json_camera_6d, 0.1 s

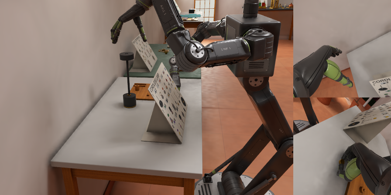R 196 -9 1800, 3 92 39, -5 39 -92, 6, tips 17 30 107, 18 59 109, 6 43 74, -10 40 66, -22 39 60. L -66 -231 1106, 4 92 39, 100 -2 -5, 96, tips 15 12 123, 21 -106 124, 4 -106 125, -13 -107 122, -28 -104 102. Base. Camera 708, -3 -92 -40
{"right": {"position": [0.196, -0.009, 1.800], "rotation": [0.998, -0.008, -0.060, -0.052, 0.389, -0.920], "gripper": 0.006, "thumb": [0.017, 0.030, 0.107], "index": [0.018, 0.059, 0.109], "middle": [0.006, 0.043, 0.074], "ring": [-0.010, 0.040, 0.066], "little": [-0.022, 0.039, 0.060]}, "left": {"position": [-0.066, -0.231, 1.106], "rotation": [0.039, -0.396, 0.917, 0.999, -0.017, -0.050], "gripper": 0.096, "thumb": [0.015, 0.012, 0.123], "index": [0.021, -0.106, 0.124], "middle": [0.004, -0.106, 0.125], "ring": [-0.013, -0.107, 0.122], "little": [-0.028, -0.104, 0.102]}, "base": [0.000, 0.000, 0.000]}

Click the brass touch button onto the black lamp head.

{"right": {"position": [0.196, -0.009, 1.800], "rotation": [0.998, -0.008, -0.060, -0.052, 0.390, -0.920], "gripper": 0.004, "thumb": [0.018, 0.032, 0.105], "index": [0.019, 0.057, 0.106], "middle": [0.006, 0.043, 0.072], "ring": [-0.010, 0.040, 0.064], "little": [-0.021, 0.039, 0.058]}, "left": {"position": [-0.066, -0.231, 1.106], "rotation": [0.039, -0.396, 0.917, 0.999, -0.017, -0.050], "gripper": 0.096, "thumb": [0.015, 0.012, 0.123], "index": [0.021, -0.106, 0.124], "middle": [0.004, -0.106, 0.125], "ring": [-0.013, -0.107, 0.122], "little": [-0.028, -0.104, 0.102]}, "base": [0.000, 0.000, 0.000]}
